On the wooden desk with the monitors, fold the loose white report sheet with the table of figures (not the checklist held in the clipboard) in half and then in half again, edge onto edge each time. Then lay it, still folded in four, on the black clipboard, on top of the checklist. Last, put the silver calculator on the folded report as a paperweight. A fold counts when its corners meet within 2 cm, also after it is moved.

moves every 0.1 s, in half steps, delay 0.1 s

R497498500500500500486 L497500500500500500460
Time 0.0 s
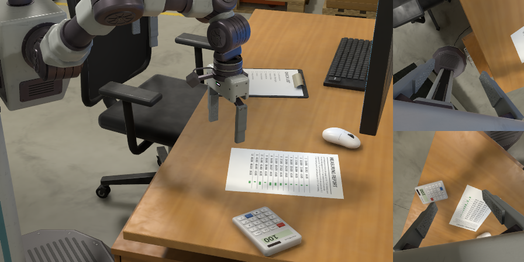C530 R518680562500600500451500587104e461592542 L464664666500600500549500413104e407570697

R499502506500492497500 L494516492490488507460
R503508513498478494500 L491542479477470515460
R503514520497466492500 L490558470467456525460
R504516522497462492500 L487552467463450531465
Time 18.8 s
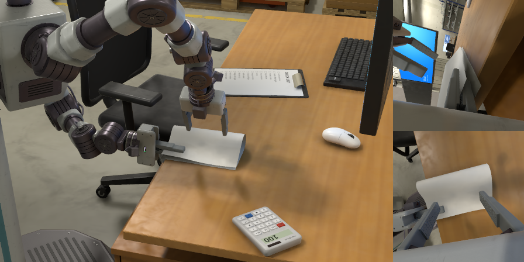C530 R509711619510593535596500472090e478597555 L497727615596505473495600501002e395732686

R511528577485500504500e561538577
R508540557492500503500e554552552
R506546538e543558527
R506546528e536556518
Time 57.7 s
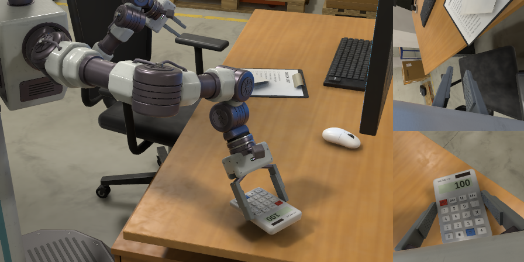C530 R542718540539580454423500436099e479639533 L491695761566567535441574468024e410714728

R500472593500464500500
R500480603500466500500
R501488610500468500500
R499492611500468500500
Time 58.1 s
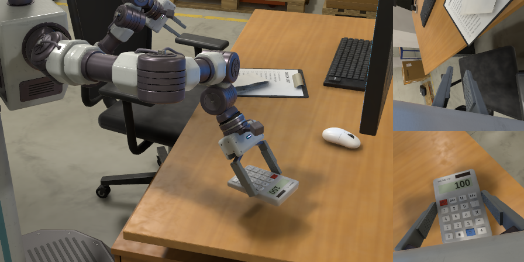C530 R542714559549580465441500419099e482633536 L491695761565567535441574468024e410714728

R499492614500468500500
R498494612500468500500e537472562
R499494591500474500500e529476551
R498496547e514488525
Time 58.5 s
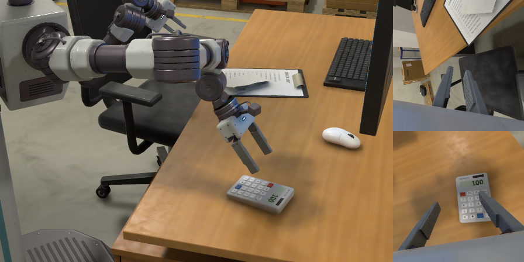C530 R542713581555580476461499408088e489628548 L491695761565567535441574468024e410714728

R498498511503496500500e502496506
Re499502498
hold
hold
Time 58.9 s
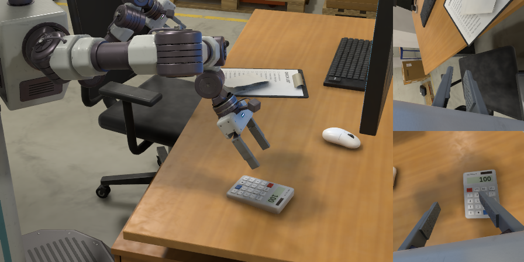C530 R542713584556580478464500407088e491626550 L491695761566567535441574468024e410714728

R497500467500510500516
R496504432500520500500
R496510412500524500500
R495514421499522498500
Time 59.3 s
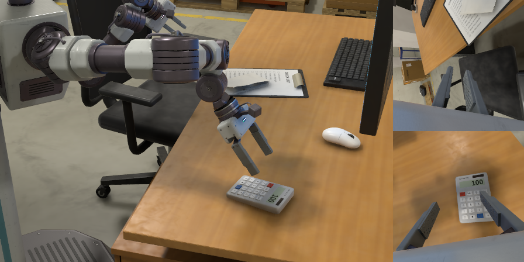C530 R543713576554580474456500410097e489628547 L491695761566567535441574468024e410714728

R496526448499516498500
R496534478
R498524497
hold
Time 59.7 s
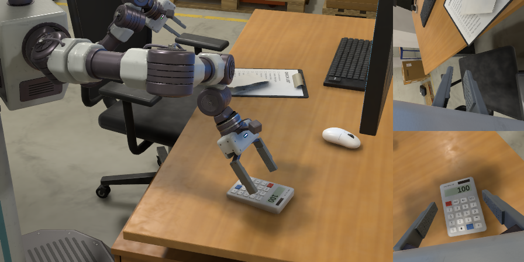C530 R542719567552580469448500415104e486633542 L491695761565567535441574468024e410714728

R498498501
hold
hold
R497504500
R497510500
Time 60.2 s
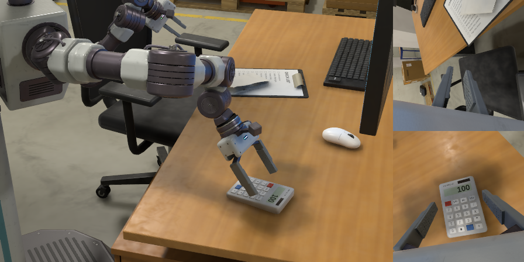C530 R542720567552580469448500414104e486634542 L491695761566567535441574468024e410714728

R497514500
R498514501
R498512501
R497512500
